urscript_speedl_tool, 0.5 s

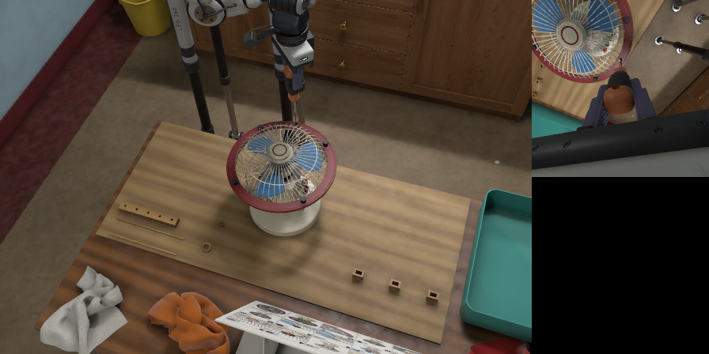R -16 923 884, -1 100 0, -40 -1 91, 31. Base. Camera 1297, -7 83 56, 100 8 0

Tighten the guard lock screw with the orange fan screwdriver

speedl(in_tool([0.000, 0.002, 0.000, 0.00, 0.00, 1.78]), a=5)
rq_move(255)
set_base([0.000, 0.000, 0.000])
